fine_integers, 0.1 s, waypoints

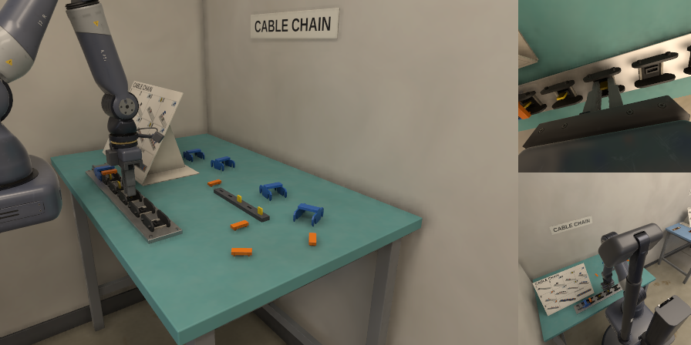R 343 35 40, 0 0 -100, 0 -100 0, 15. Base. Camera 64 -901 414, 57 75 -33, 80 -60 1
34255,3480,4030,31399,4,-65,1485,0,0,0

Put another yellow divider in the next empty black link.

33906,3401,3736,31430,-201,-102,0,48,-25,0
